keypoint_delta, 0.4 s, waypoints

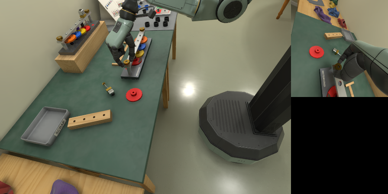R -145 392 519, 0 100 0, -78 0 -62, 15, tips 20 32 148, 20 80 150, 9 53 80, -13 49 71. Base. Camera 1310, -12 78 61, 99 15 0

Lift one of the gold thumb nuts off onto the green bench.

R501500499506499484491499520t500500500i500500500m499500504r500499507 B500500500
